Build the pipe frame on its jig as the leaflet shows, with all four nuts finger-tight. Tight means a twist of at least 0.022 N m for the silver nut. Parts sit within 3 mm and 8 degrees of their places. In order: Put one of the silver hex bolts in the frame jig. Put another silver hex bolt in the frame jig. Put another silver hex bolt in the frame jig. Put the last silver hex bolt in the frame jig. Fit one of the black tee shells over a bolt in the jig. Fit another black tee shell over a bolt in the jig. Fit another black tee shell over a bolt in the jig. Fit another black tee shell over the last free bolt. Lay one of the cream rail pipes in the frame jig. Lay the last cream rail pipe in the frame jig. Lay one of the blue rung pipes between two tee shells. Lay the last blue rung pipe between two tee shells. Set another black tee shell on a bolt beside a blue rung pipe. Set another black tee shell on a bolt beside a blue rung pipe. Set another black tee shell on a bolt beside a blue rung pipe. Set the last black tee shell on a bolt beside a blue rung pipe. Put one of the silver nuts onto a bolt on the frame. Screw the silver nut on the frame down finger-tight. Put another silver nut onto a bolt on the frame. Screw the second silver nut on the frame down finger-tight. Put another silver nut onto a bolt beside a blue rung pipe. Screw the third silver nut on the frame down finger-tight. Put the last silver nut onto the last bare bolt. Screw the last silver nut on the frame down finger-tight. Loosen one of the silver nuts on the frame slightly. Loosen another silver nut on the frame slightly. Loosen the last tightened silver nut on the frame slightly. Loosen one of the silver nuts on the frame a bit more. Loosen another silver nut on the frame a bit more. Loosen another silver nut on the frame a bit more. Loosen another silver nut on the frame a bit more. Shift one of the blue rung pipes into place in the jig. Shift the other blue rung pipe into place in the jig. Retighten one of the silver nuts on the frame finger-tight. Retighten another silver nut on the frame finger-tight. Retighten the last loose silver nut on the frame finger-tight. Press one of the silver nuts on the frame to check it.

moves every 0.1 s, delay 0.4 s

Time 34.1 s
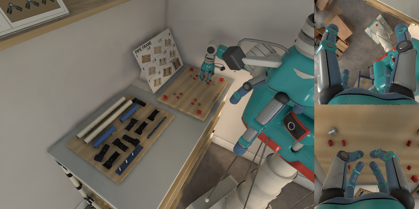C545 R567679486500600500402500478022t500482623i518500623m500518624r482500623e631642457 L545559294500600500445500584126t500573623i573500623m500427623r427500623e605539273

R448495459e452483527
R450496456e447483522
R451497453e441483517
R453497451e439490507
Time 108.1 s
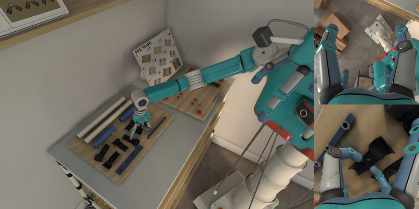C545 R478703408500600500416500554026t500480610i591500612m500519610r411500615e545640435 L559559309500600500448500585126t500573623i573500623m500427623r427500623e619539286

R500494500t500506497i495500503m500490495r504500503
R500488500
R500477501t500508495m500488493r504500502
R501468501t500509495i496500502m500487493
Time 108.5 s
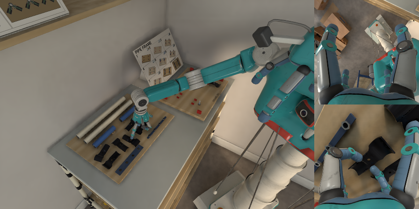C545 R479702408500600500416500554025t500480610i587500616m500519610r410500614e545640435 L559559309500600500448500585126t500573623i573500623m500427623r427500623e619539286

R503462502i495500502m500487492r503500502
R506462503i495500503r505500503
R511473506
R514486507
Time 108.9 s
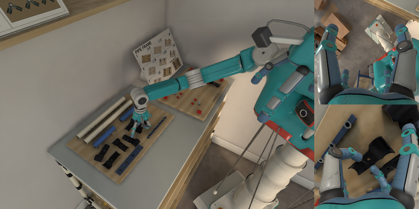C545 R478696408500600500416500554025t500480611i582500619m500519611r415500617e545638437 L559559309500600500448500585126t500573623i573500623m500427623r427500623e619539286

R510494505
hold
R501498501
hold
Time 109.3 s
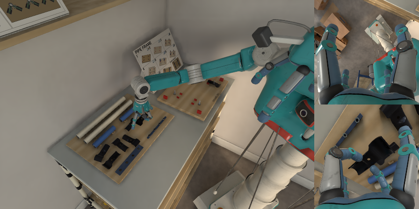C545 R482683410500600500416500554025t500481611i577500621m500519611r420500620e547637444 L559559309500600500448500585126t500573623i573500623m500427623r427500623e619539286

R503498502
R512496506500494500500
R524494512500486500500
R539492521500478500500
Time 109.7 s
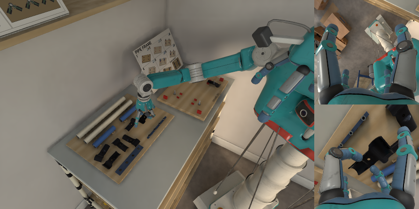C545 R483683411500600500416500554025t500481611i577500622m500519611r421500620e547637445 L559559309500600500448500585126t500573623i573500623m500427623r427500623e619539286

R550490527500472500500
R556490530500469500500
R558491531500468499500
R557493531500467499500
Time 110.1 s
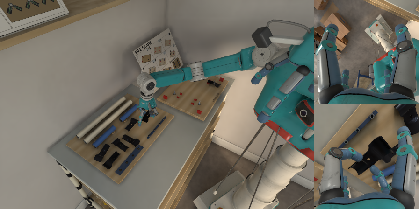C545 R491682414500600500409500541025t500481611i577500622m500519611r421500621e554638455 L559559309500600500448500585126t500573623i573500623m500427623r427500623e619539286

R557496531500467499500
R557499530500467499500
R557501529500467500500
R556504529500468500500
